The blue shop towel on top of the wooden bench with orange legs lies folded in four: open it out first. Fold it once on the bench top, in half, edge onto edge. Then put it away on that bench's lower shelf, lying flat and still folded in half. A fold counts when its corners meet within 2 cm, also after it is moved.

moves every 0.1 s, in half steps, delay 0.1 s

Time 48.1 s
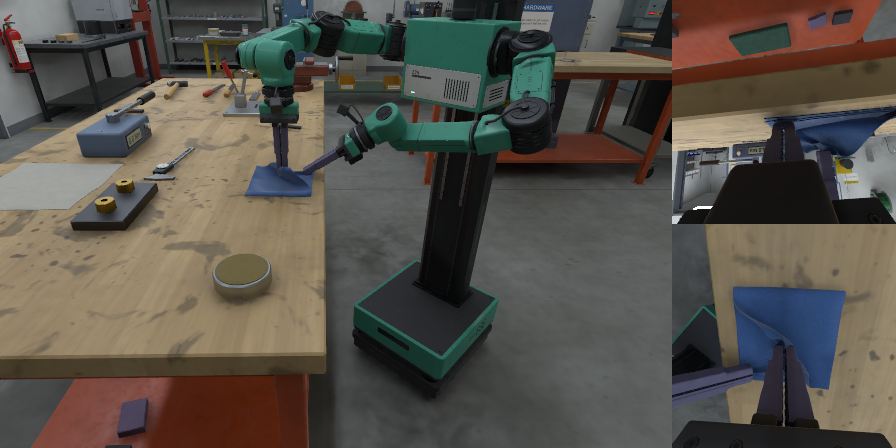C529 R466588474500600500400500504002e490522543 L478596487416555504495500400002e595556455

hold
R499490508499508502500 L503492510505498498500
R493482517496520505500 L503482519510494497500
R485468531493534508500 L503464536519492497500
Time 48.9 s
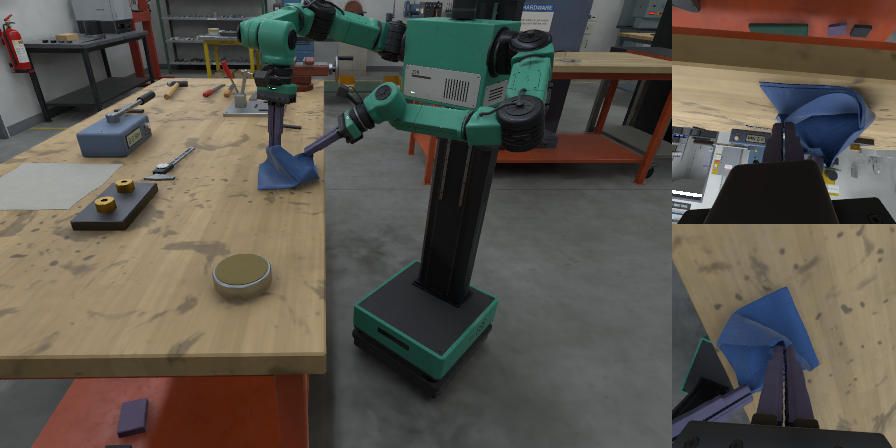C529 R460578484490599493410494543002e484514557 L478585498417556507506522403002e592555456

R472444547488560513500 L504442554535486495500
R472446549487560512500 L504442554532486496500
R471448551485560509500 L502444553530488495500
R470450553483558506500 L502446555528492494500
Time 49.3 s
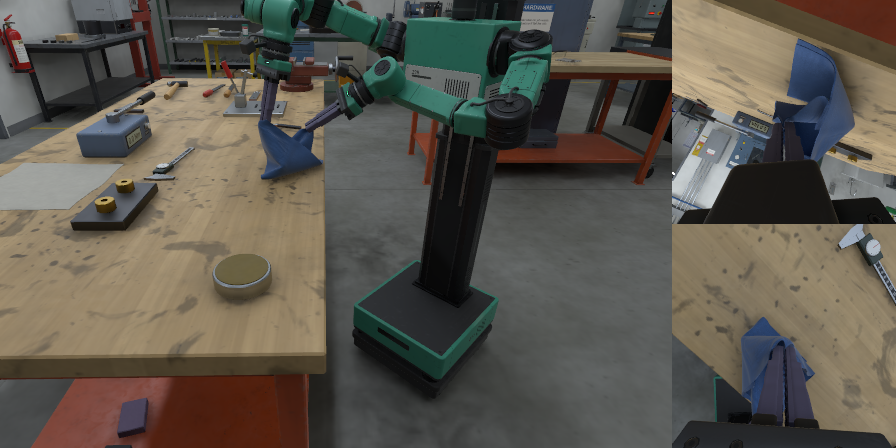C529 R453566494477597489438494578002e483507570 L479573510419557512518545412002e586555459

R467452554480558502500e504486554 L500446552526494493500
R465454555478558502500e506488554 L501446550525494493500
R466452553477556504500 L501446550524496495500
R466452553479556504500 L501446550524496495500
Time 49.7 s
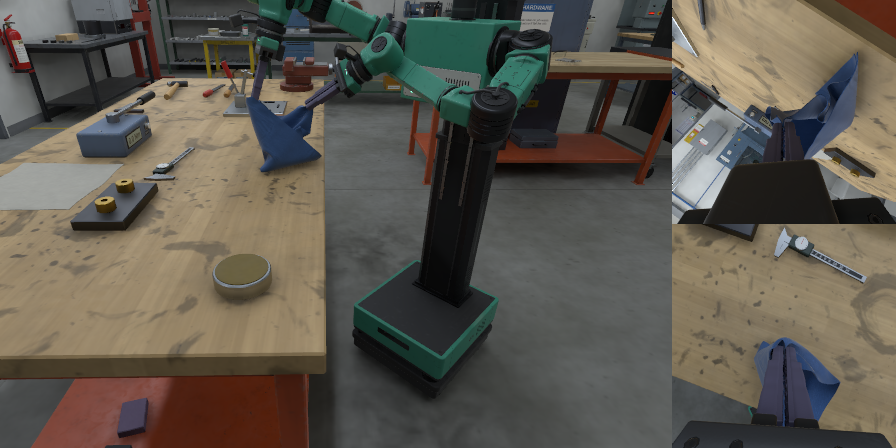C529 R446557504471595486471506596002e484504582 L478563519420558519524558422002e578553462

R466452553480558502500 L504446549524496495500
R466454553478558502500e504514538 L504446549524496495500
R466454553477558504500 L502448548524496495500
R467454554477556504500 L500448548525496493500
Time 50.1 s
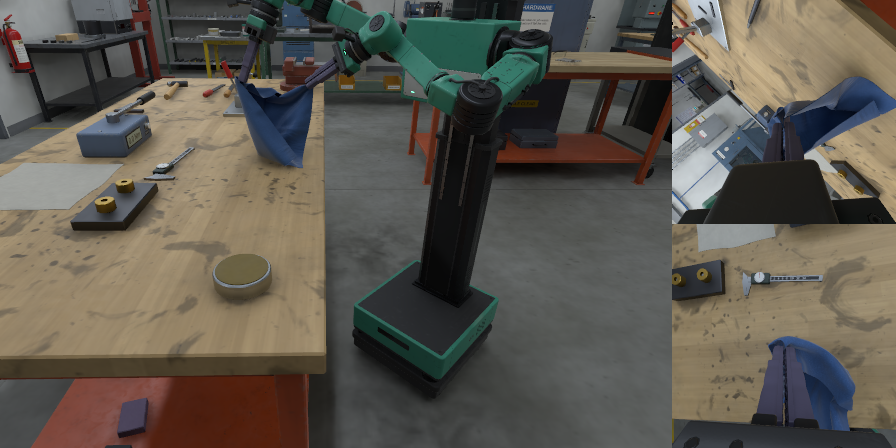C529 R438548516463591484513522597002e485505592 L478552530422557527529570434002e571550467

R468454552475556503500 L502448544524494495500
R469458546474556500500 L504454534522494494500
R470464542473556498500 L504460523520494493500
R472468538471554497500 L502462516519494495500e483494521
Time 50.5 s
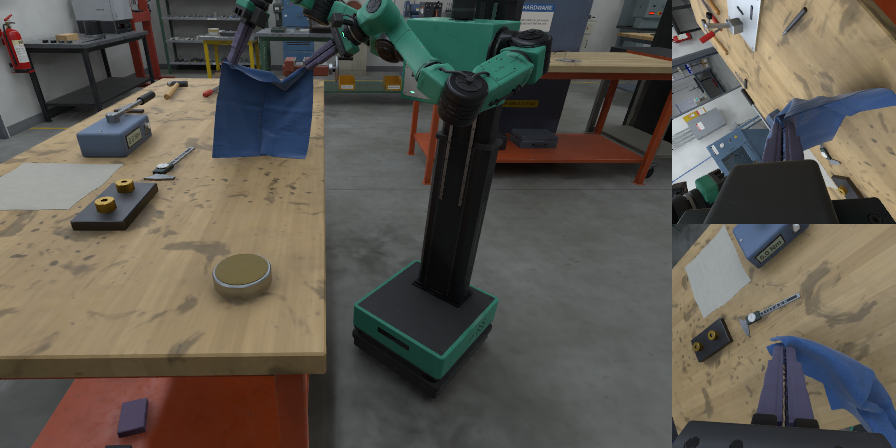C529 R429537528455588484554541573002e486507599 L478540540424556534536579450002e565547472

R473470539469552496500 L502464512517494494500e486496518
R473470539469552496500 L504466512517494494500
R473470539469552496500 L504464512517494494500
R475470535469550496500 L503466510516494493500
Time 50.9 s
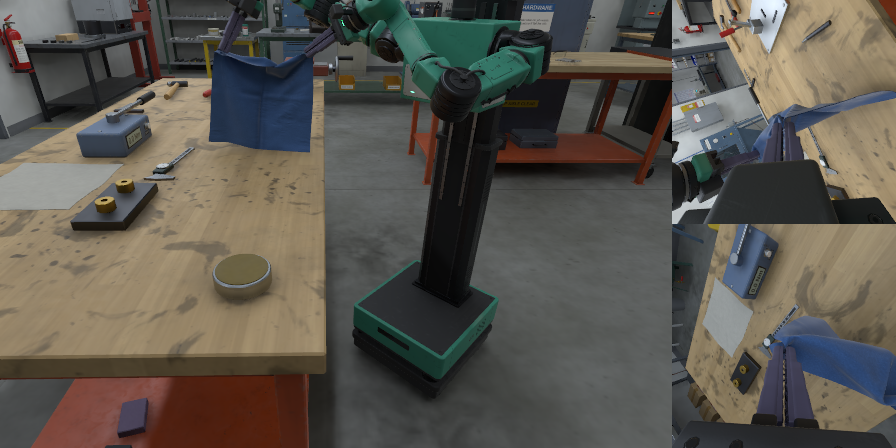C529 R422531537451586483578552536002e487508603 L477533543425554538541583463002e562546476

R476474533473546498500 L503470508514494493500
R483480526479536498500 L504476506511494494500
R491486516486524498500 L504484506508496497500
R497490507494512500500 L504492502504498500500
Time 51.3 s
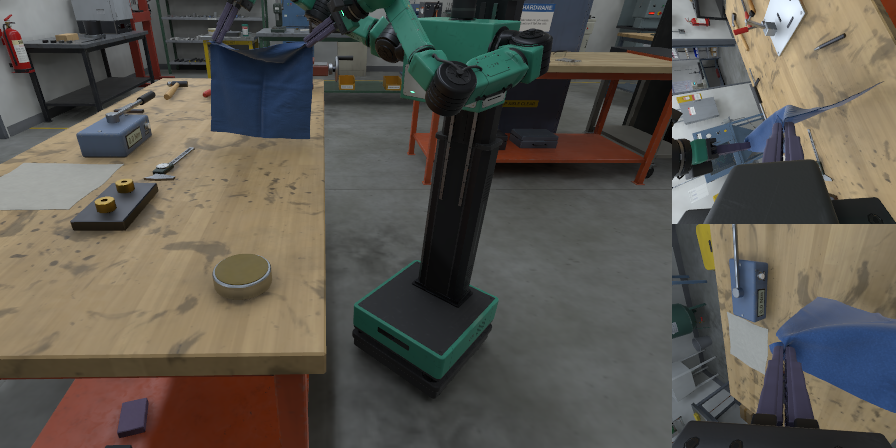C529 R417527543448584482585553501002e488509604 L477527545426554540547584473002e560543478

hold
hold
hold
hold
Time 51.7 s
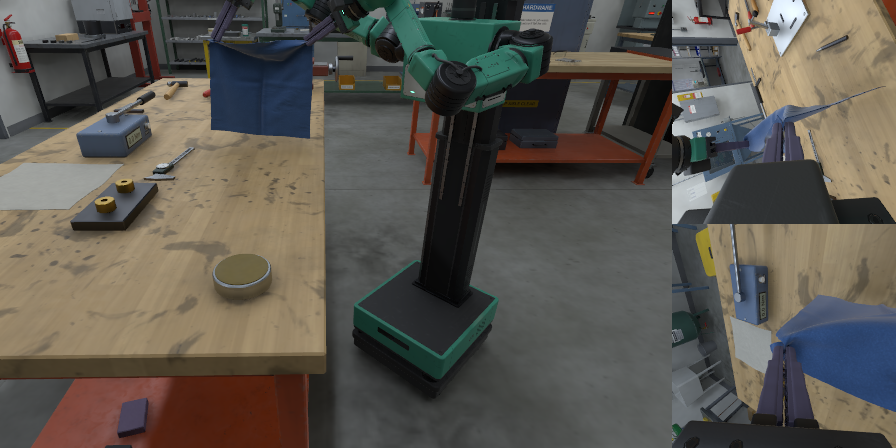C529 R417526543448583482585553497002e488509604 L477527545426554541547584474002e560543479

R504498502
hold
R506498500
hold
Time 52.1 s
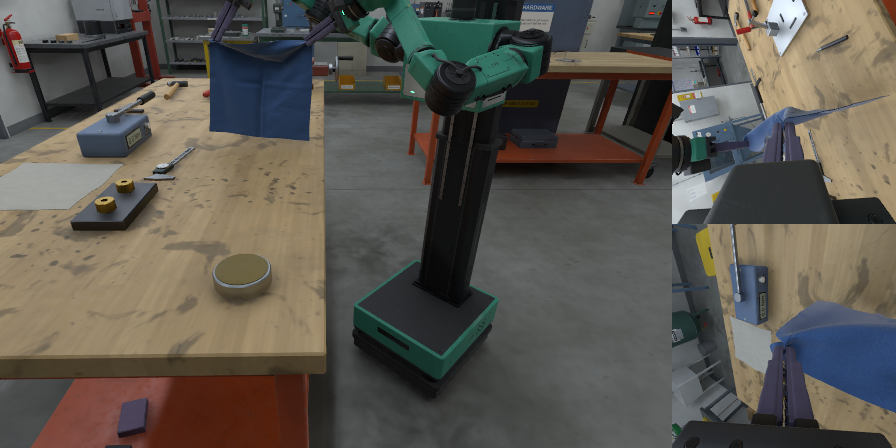C529 R417526543448583482585553497002e488509605 L477527545426554541547584474002e560543479

hold
hold
hold
hold
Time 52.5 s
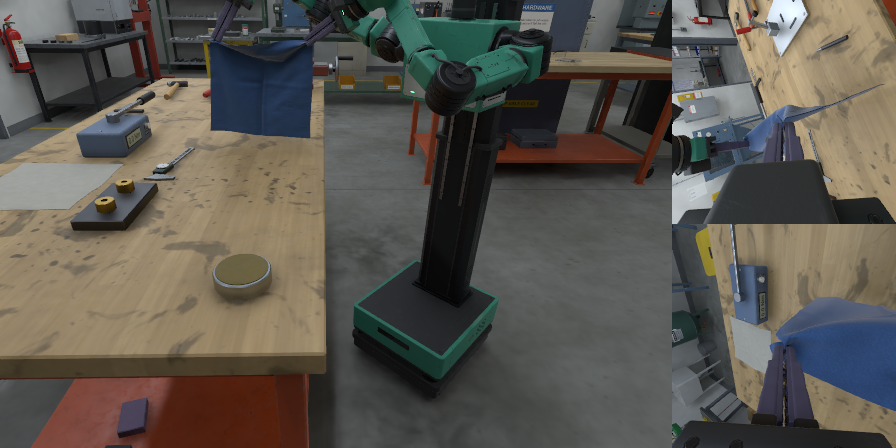C529 R417526543448583482585553497002e488509605 L477527545426554541547584474002e560543479

hold
hold
hold
hold
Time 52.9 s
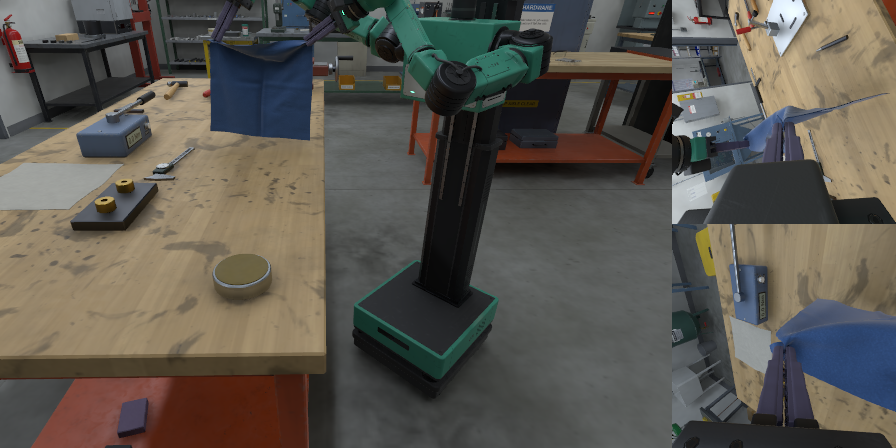C529 R417526543448583482585553497002e488509605 L477527545426554541547584474002e560543479

hold
hold
hold
hold
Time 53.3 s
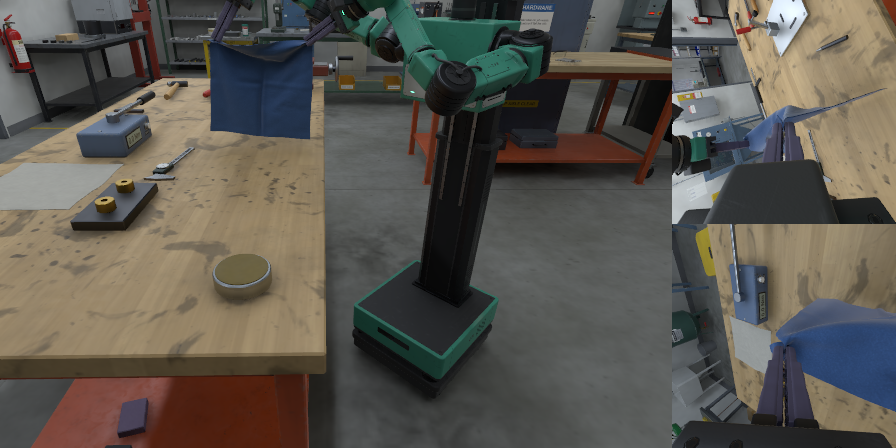C529 R417526543448583482585553497002e488509605 L477527545426554541547584474002e560543479

hold
hold
hold
hold
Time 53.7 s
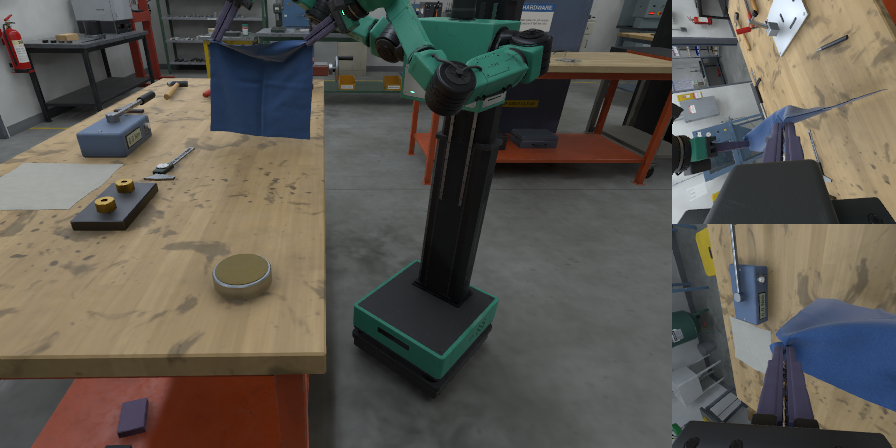C529 R417526543448583482585553497002e488509605 L477527545426554541547584474002e560543479

hold
hold
hold
hold
hold
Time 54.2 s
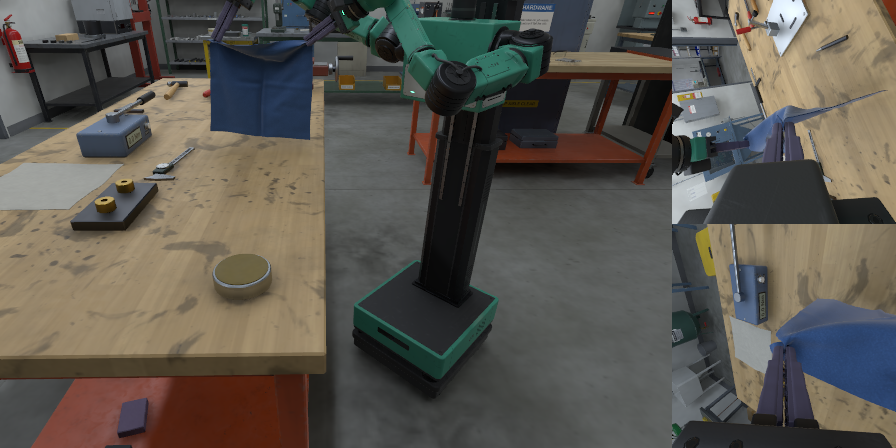C529 R417526543448583482585553497002e488509605 L477527545426554541547584474002e560543479

hold
hold
R505502489 L501504492503498499500
R505510476499498497500 L502512479506494496500
R506518459499498493500 L503522460509488495500
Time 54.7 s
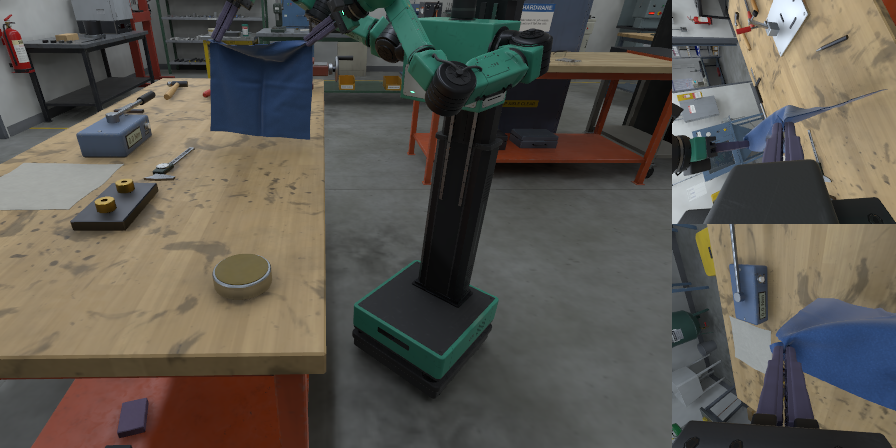C529 R417527543448583482585553497002e488509604 L477527544426554541547584475002e560544478

R503526445497498490500 L504528443511482494500
R502532436496498490500e491484459 L505532435514480493500
R504538432496498490500 L506536433517478494500
R505544435496498490500 L506544433522474494500
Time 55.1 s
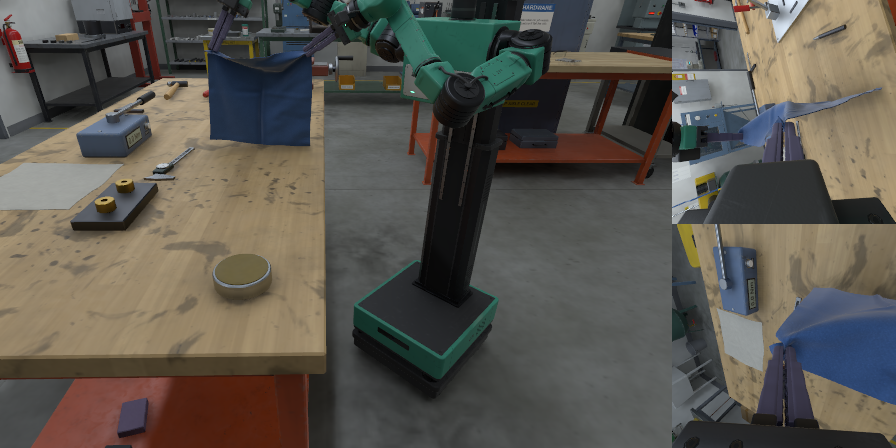C529 R417533532454587481588547498002e486506597 L477533533424554536553584488002e565550474

R504550437496498490500 L505550435525472493500
R503556439496498490500 L503556439527468492500
R503562439496498490500 L503560439530466491500e545560505
R503562439496498488500 L504562437532466491500
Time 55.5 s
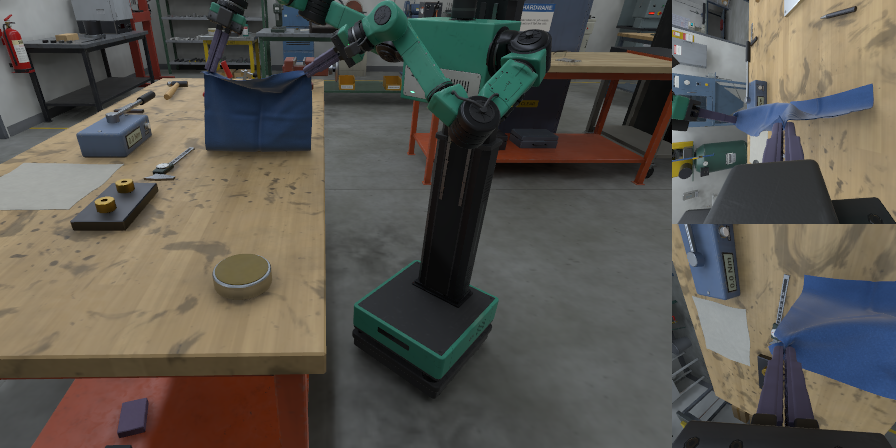C529 R418544518462590478592539498002e483507587 L478544519420552530557581515002e574561471

R506562438496498488500 L504562437533466492500
R506560438496498490500 L504564437533466492500
R503560439495498491500 L504564437531466493500
R503562439491498496500 L505562439532466496500
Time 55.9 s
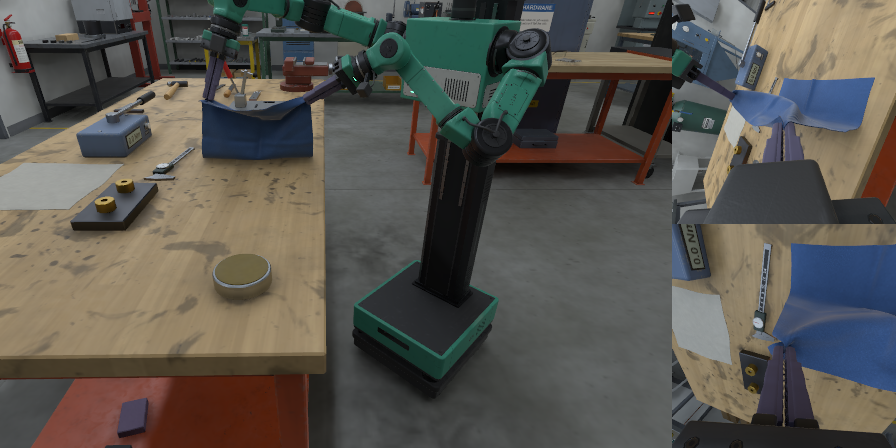C529 R418558504471592476595530499002e481511575 L478558505416550522554569548002e585573473

R504562437488498502500 L504562437536466497500
R504560437485498505500 L504560437539466501500
R504558437482496508500 L504560437540464501500
R504558437480496511500 L504560437540464503500
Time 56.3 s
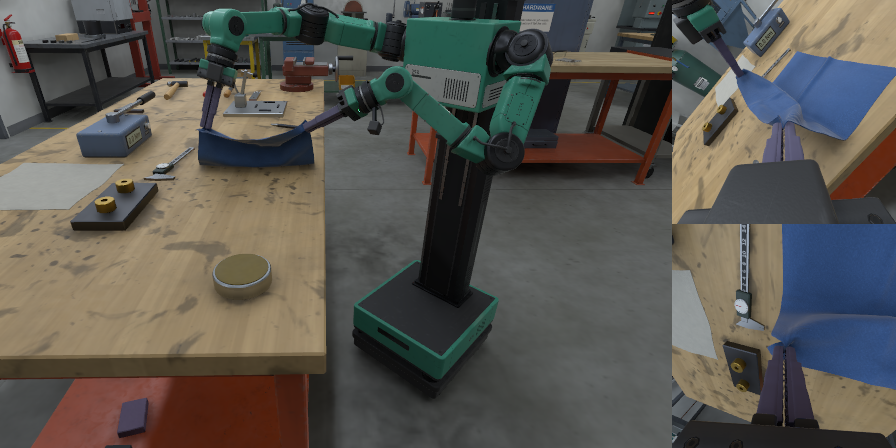C529 R418572490472591468596529498002e480519566 L479572492413547513540551576002e595581478

R504560437482496512500 L504562437540466503500
R504560437482498512500 L502560436540466503500
R504556437480498511500 L502558436538468502500
R503546441480498511500 L504548441533472503500
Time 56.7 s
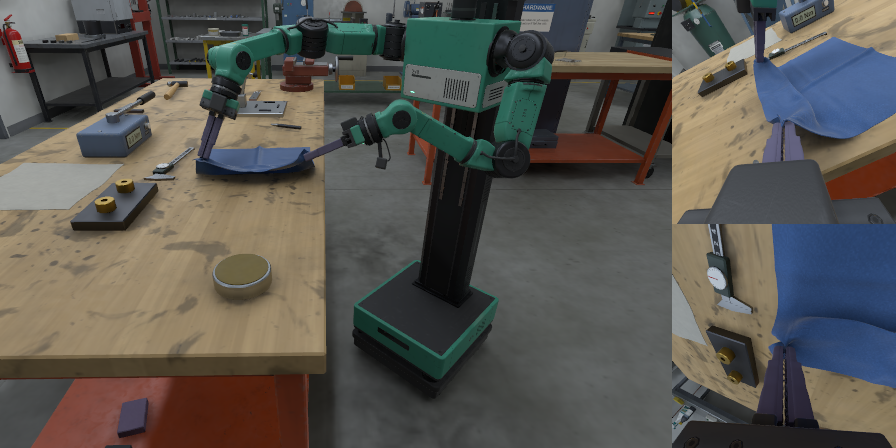C529 R419586476467584456594535496002e481527561 L479586478410543505517525595002e602587486

R502534447482498512500 L505538446526478504500
R504522454483498515500 L504524452517486505500
R503512460483498515524 L504514458513492505516
R503504471487500512500 L504506469509496504500
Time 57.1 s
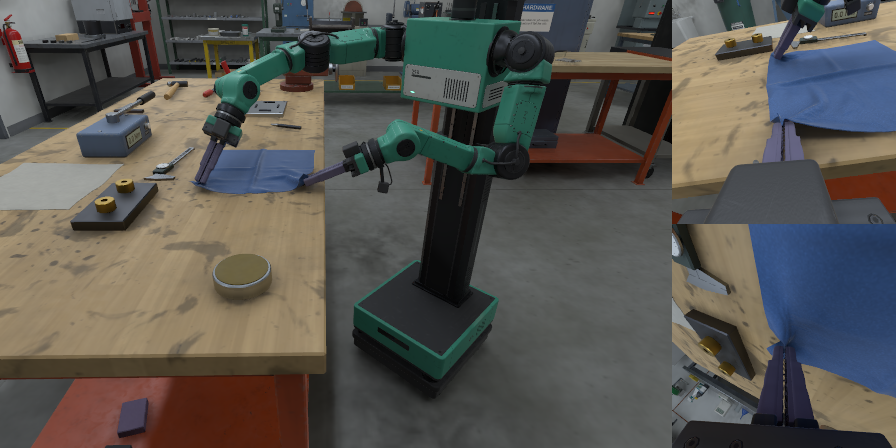C529 R419595464461574445590542493002e482535556 L479595466408540498500505600002e603588489

R503502482493500508500 L504502480
R506502491496500505500 L504502491502498501500
hold
R502506501 L503500499
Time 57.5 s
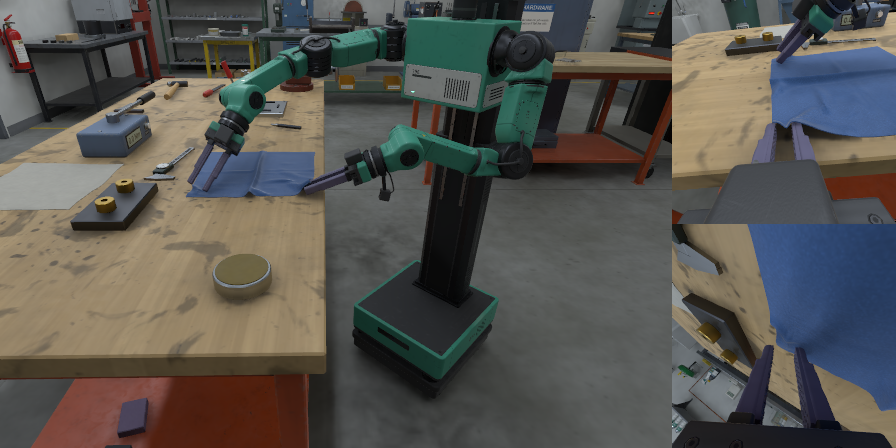C529 R419595460457567440588547489024e483537554 L480596461407538498498500600018e604587488

R501502503 L509498499
R501490503 L522498498e516504504
R503478503503498499505 L533498498500500500512
R504464506506494502500 L537492504499500497500
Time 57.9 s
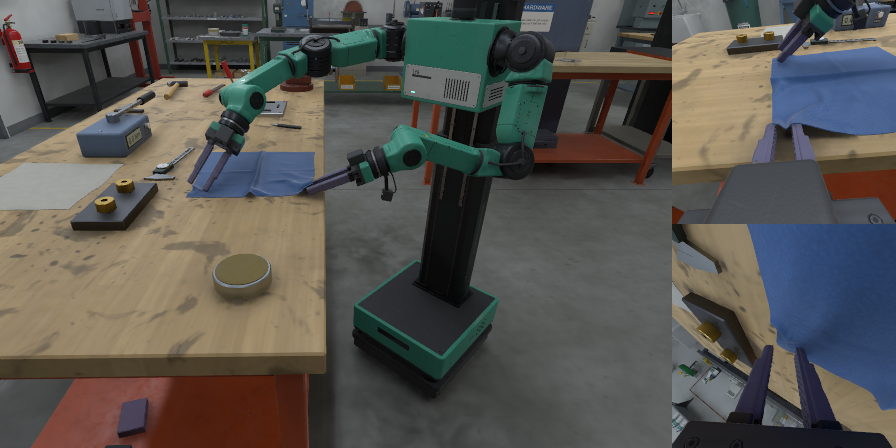C529 R419594459457567440588547489025e483537555 L481596461408538498498500600018e606588488

R504460512513488505500 L537488511499500493500
R502468522524478510500 L528480520501502487500
R501476529533468514500 L518474529501502481500
R499482534539462516500 L510472534501500477500
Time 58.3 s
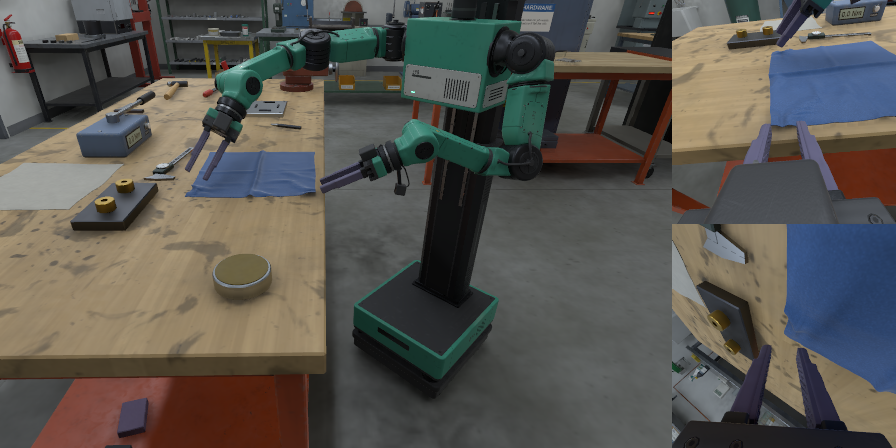C529 R419588461459570442587550499030e482532556 L489594462409542498498501600030e610588488

R498486536543458515500 L506470537500500474500
R500488537545456516500 L504472538499500476500
R502488538544456518500 L501478539501500477500
R501492539544458518500 L494484541501500477500
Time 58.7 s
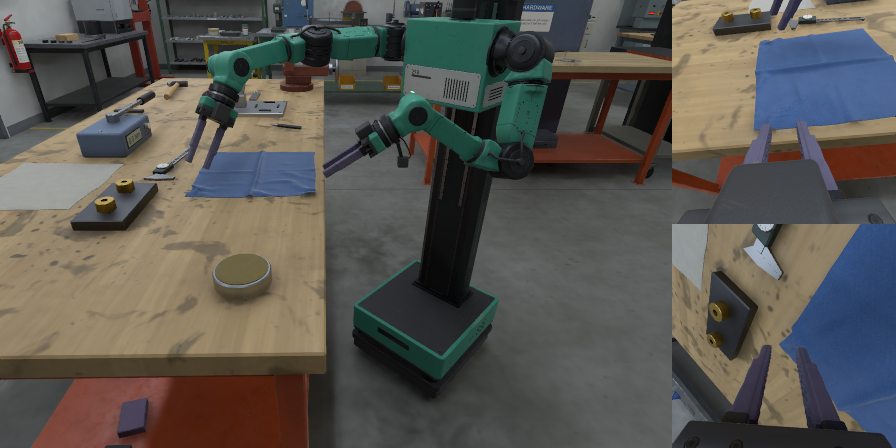C529 R418585468466582454575554539030e484530552 L491588469418557498498501600030e603587487

R501498541544458518500 L485490542501500477500
R501500541544458518500 L482494540501500477500
R502500544544458518500 L479496541501502477500
R502500544544458518500 L479496541501502477500
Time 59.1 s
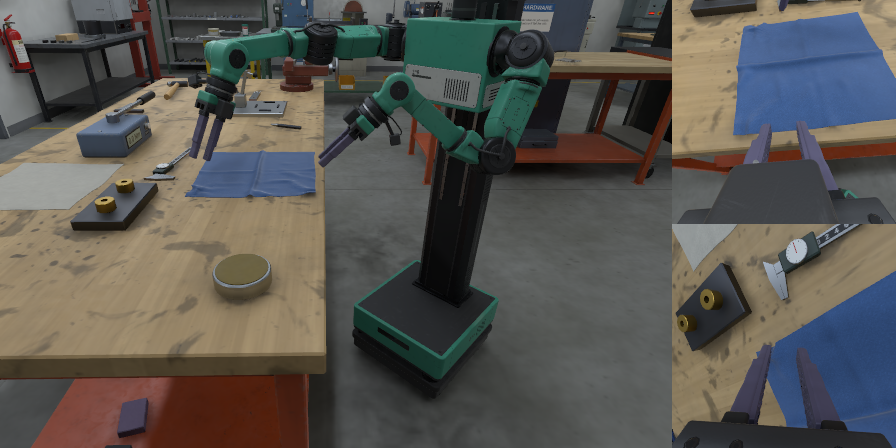C529 R417584476466590471550543575030e486528547 L488586478429570498497500600030e591583486

R501500546543458517500 L481496542500500478500
R502500542542460515500 L482496540500500478500
R501500539540464514500 L483496536499500480500
R503500529530472512500 L489498528500500485500
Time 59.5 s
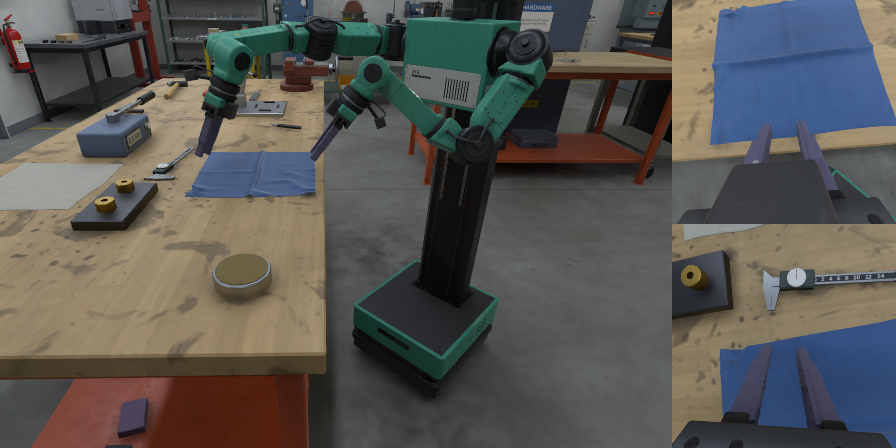C529 R416585486459591491514516598030e486525548 L482585488444583499498500600030e578577488

R503498519520480508500 L495498517499500491500
R504498510 L501498509500500496500
hold
L502498501
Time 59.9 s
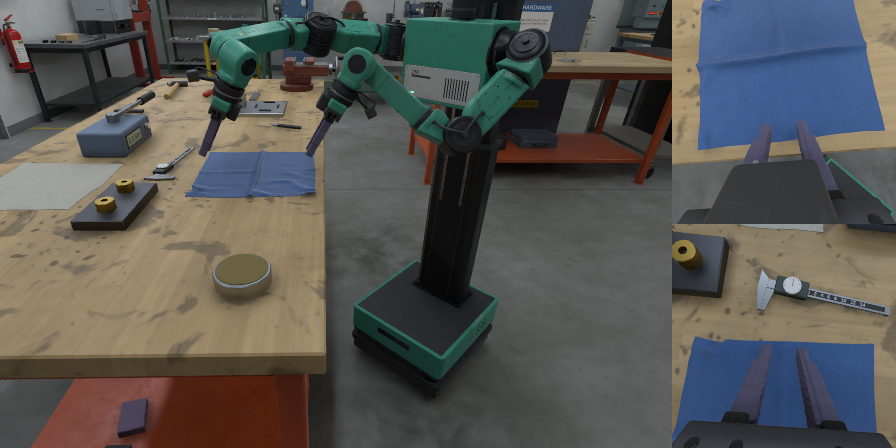C529 R416585490454589499498500600030e485523550 L480585492451587498498501600030e572573490

R504498500500500500500
hold
R504496502
hold
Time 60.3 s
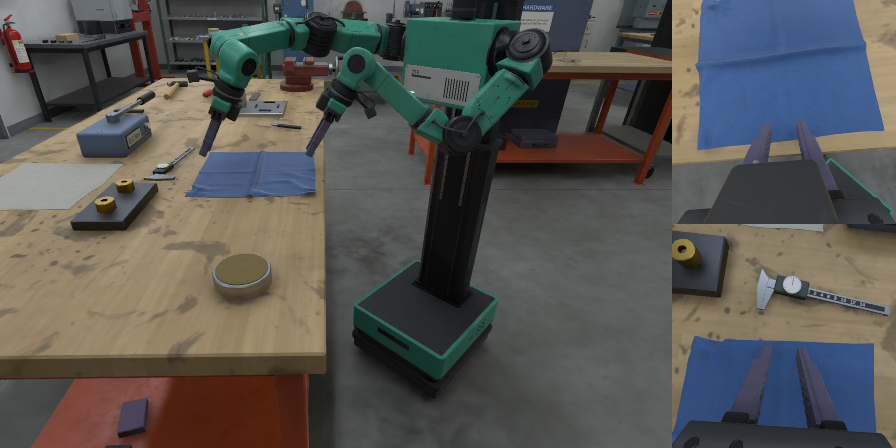C529 R416585490455589499498500600030e485523549 L480585492451587498498501600030e572573490

hold
L503498499
L503500497
hold
hold
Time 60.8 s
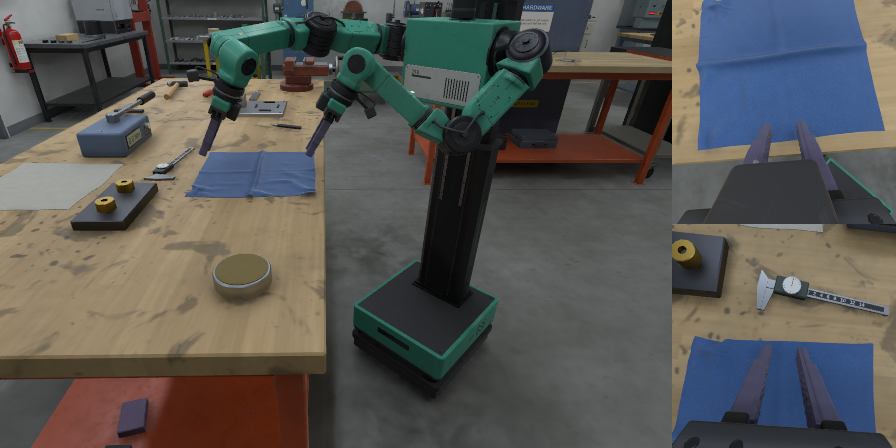C529 R416585490455589499498500600030e485523549 L480585492451587498498501600030e572573490

hold
R504504500499498502500 L502506501
R503514499500498504500 L501518503500498500500
R498528499501498507500 L501530503
R497538497499498508500 L498536504500496500500
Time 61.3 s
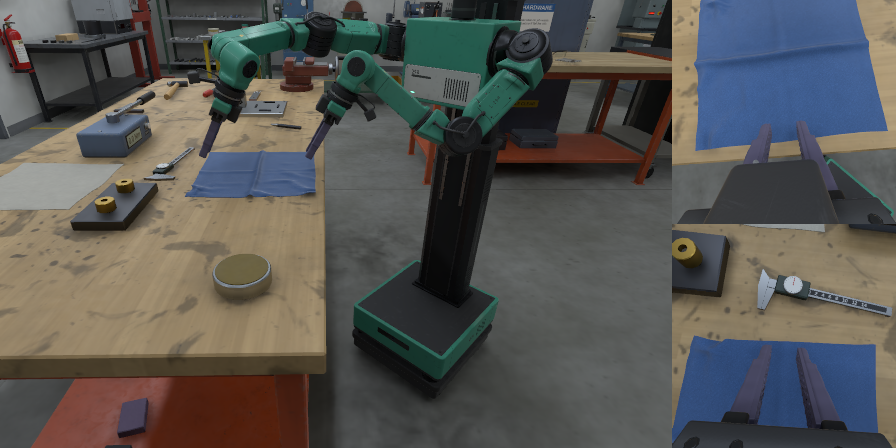C529 R416586490454589498497500600030e485523550 L480587492451587498498501600030e573574490

R499538497499498508500 L499536502
R500530500500498506500 L501530503
R503522499 L501522503
R504514502 L502516501
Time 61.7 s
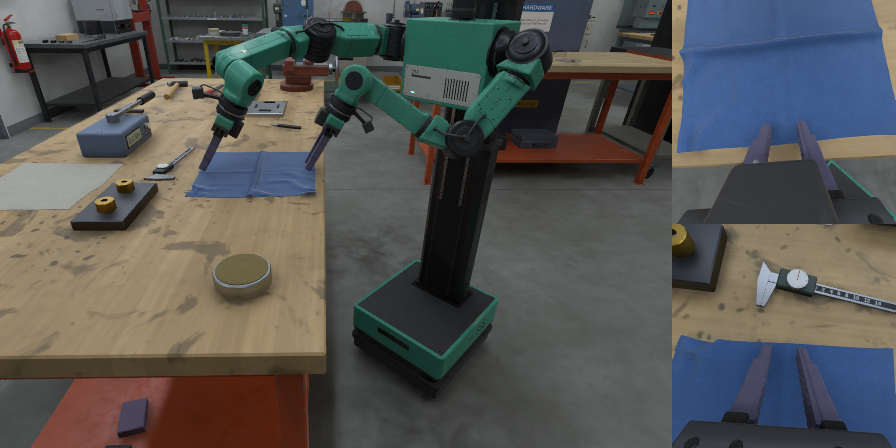C529 R415594490449586498495500600030e485526549 L479594492451587497496501600030e575576491

R504510502 L503510499
R504506502500500500494 L504506500500500500490
R503500499499500502500 L504506500501498498490
R502500501501500503490 L503506499502498496490
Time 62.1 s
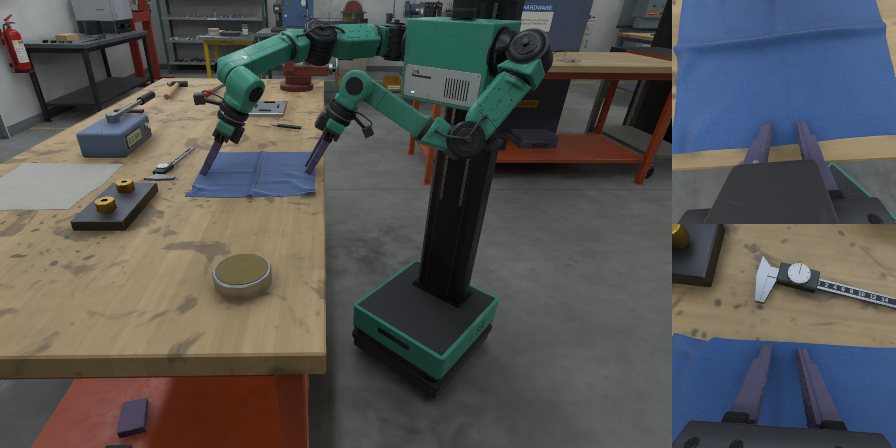C529 R415597490448586497495500600030e485528549 L479597493450587497496501600026e576577491

R502500501500500504490 L501506498500500496500
R503500499500500504490 L501506498500500496494
R502500501499500502491 L503506499500500496500
R502502501499500502497 L503506499500500496496
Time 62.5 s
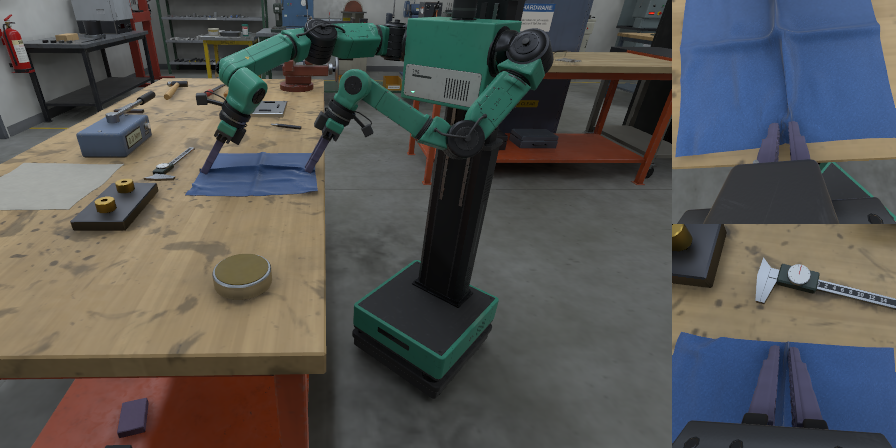C529 R415597489446584497495500600010e485527549 L479597493452588497495500600011e575576491

R502502501501500503500 L503506499500500496500
R502500501501500503495 L502506501502500496500
R502502501498500504500 L503506499502500494500
hold
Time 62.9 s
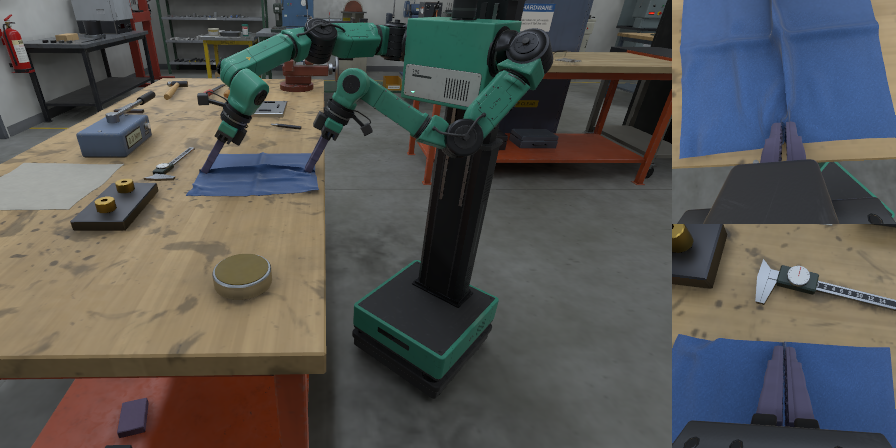C529 R415597490445583497495500600002e485527549 L479597493454589497495501600005e574575491

L502506501500500496500
R502502501502500501500
hold
hold
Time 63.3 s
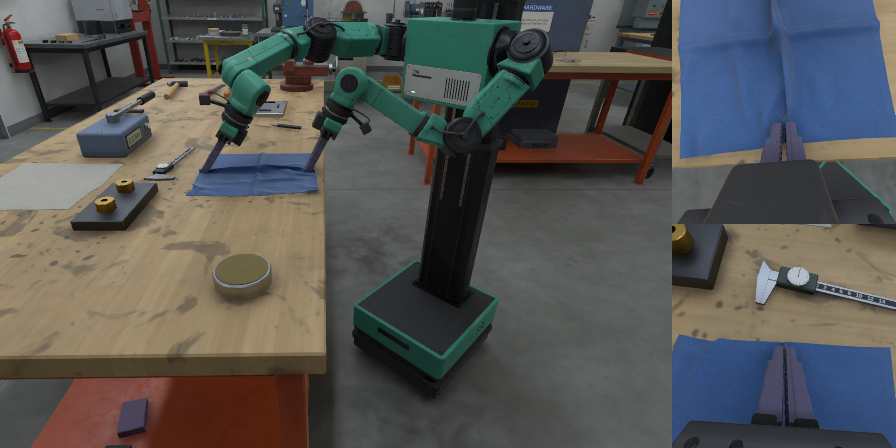C529 R415597490443582497495500600002e485526550 L479597493456590497495500600005e573574492

R503488497 L503492497
R505472493499500502500 L503476493
R505450487 L503454486500500500495
R507434483497500503500 L505436483e483470474
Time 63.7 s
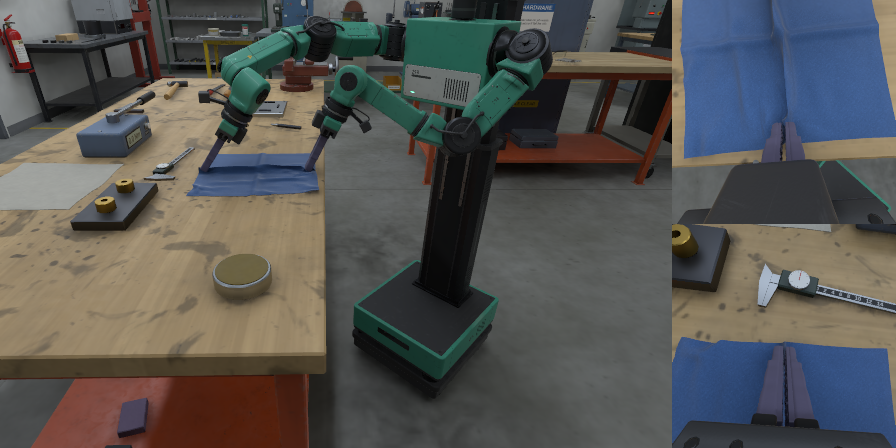C529 R414595489443582497495500600002e485525550 L479595492456590498495500600003e572574491

R506424479497500503500 L506426481e481460462
R504422480498500504500 L505422478e480454459
R502420479498500506500 L503420477e478450463
R503420477495500507500 L502420479e481444462
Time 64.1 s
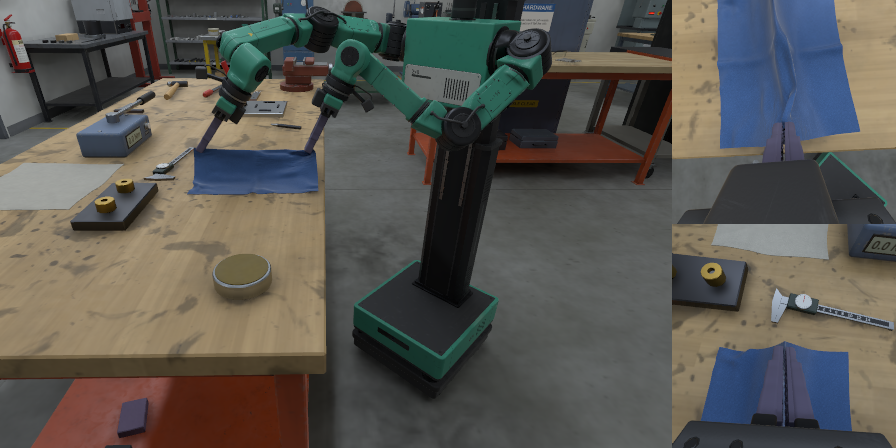C529 R415580485441581496495502600002e486519549 L480581488456590497495500600002e568566484

R504420480494500509500 L504420480e486440460
R506424481494500509500 L504424480e488442467
R505444487495500507500 L505444487e492456477
R504466500 L503468497e496474488
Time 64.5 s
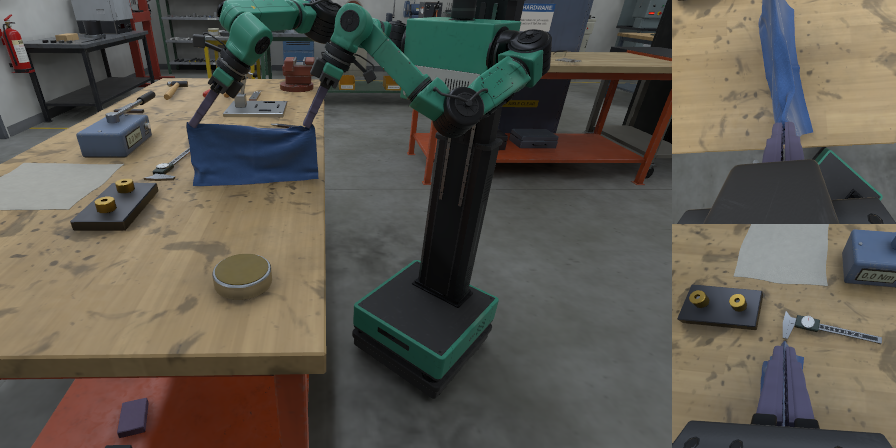C529 R415563480437577492495505600002e489513547 L480564483456590497495500600002e565554477

R501494518501500498500 L500496515e500490494
R500516537505500493500 L499516534e498504504
R500532552508500490500 L501530550e499518513
R501540561509500489500 L501540561
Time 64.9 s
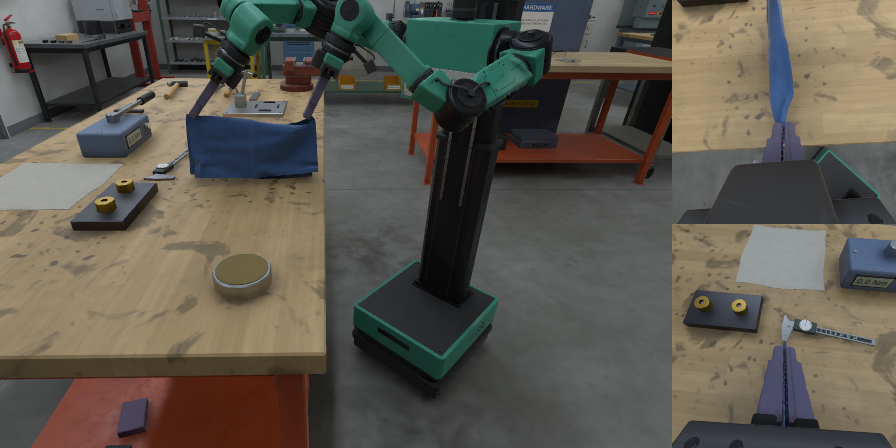C529 R415561483438578493495505600002e488511550 L480562486456590497495500600002e565551475

R502546565506500491500 L500546563
R502550565504500495500 L500552563
R502554564e480518554 L502556564
R500556563e482524555 L502558564
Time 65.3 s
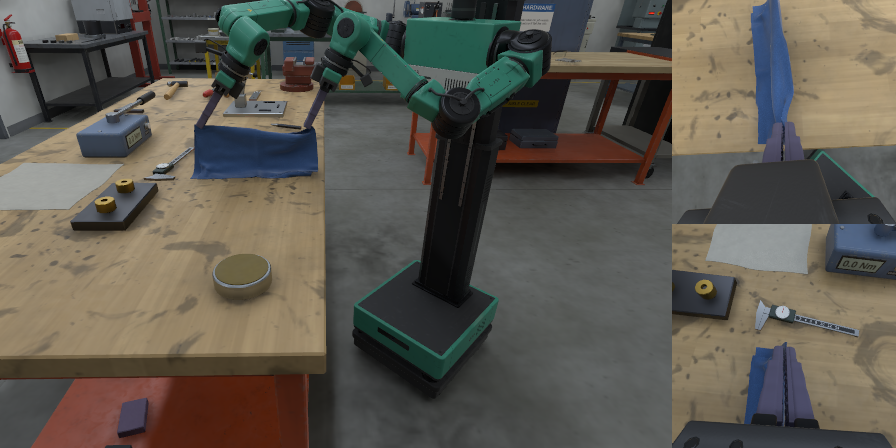C529 R414571496442581496495501600002e483512561 L479572499456590497495501600002e565557480

R500558563e486520550 L502558564
R500558563501500498500e490524552 L500558563
R500556563e492530553 L501556561
R500554563 L501554561
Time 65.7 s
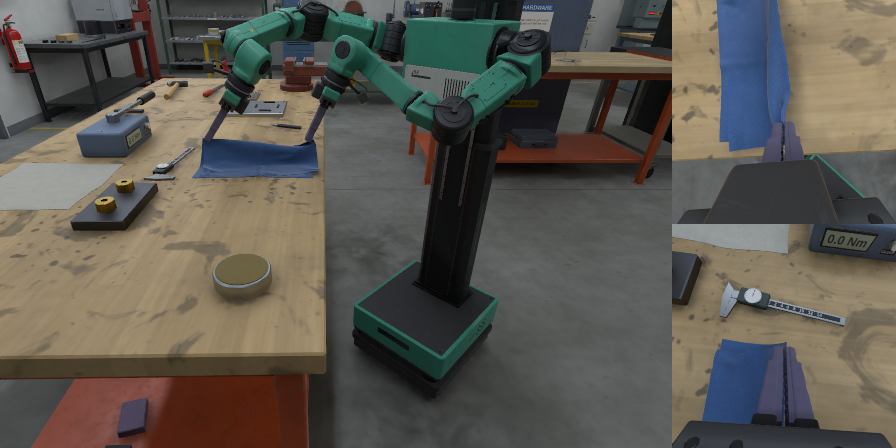C529 R414583508442582497495500600002e480516574 L478583511456590497495501600002e565563486

R501544561 L502546559
R501534556 L502534555
R502518548 L502518548e489494517
R502508542500500500520e503516536 L502508542500500500520e484482507
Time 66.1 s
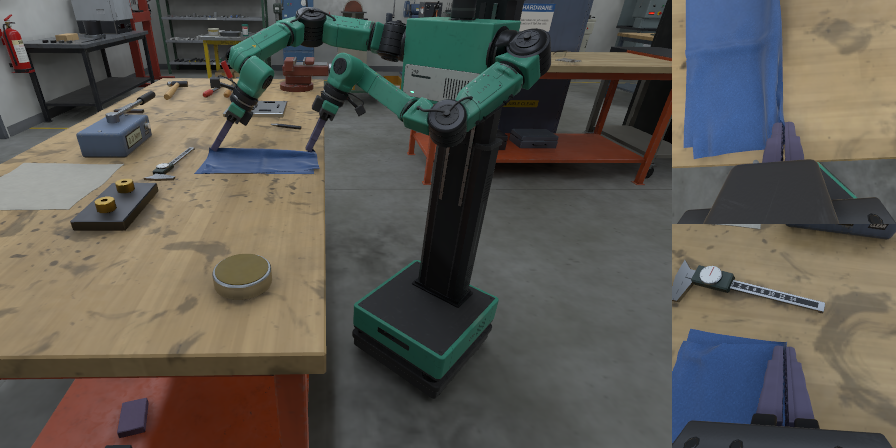C529 R413594523443582497495500600002e479521585 L478595526456590497495501600002e565566492

R501502530e504514528 L501504529e487482501
R501502520 L501502518e491486501
R501498507 L503500508e493488495
Le494490493
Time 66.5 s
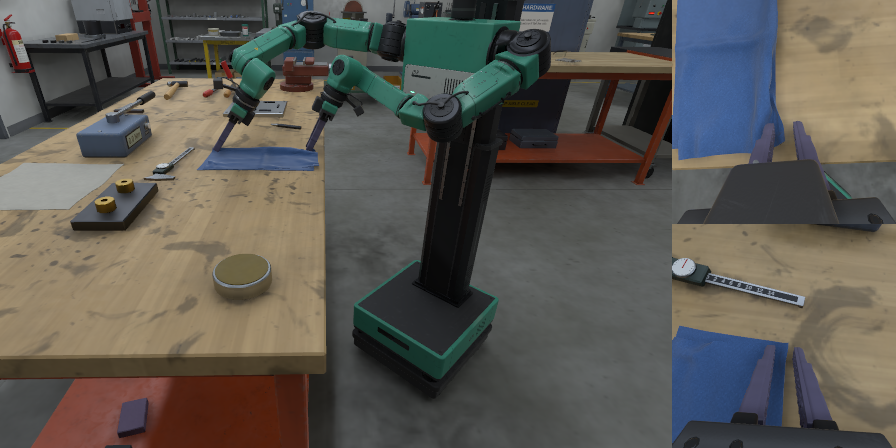C529 R412596529443582497495500600021e480523591 L478597532456590497495501600022e562563493

R504488500 L504490500
R504478502 L503480499
R504466502 L502466501
R502458501 L502456501
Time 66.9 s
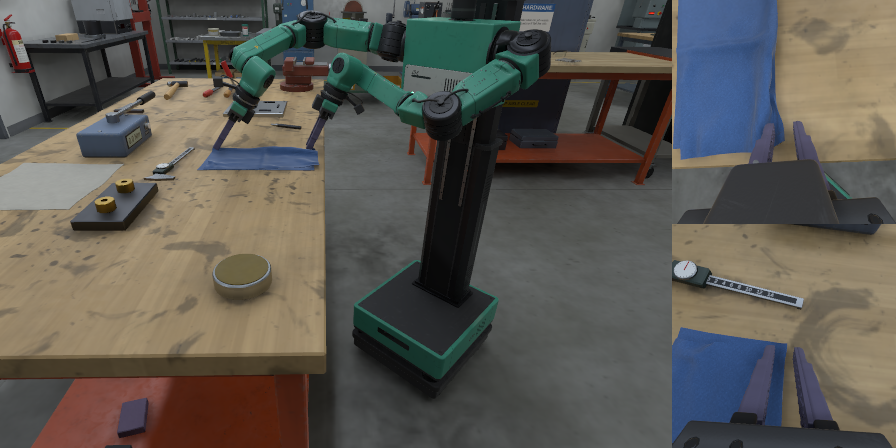C529 R412595530443582497494500600022e480523592 L478596533456590497495501600022e561561492

R503460499 L504462502e490480498
R504472500 L502472501e491478494
R503484499 L503486499
hold
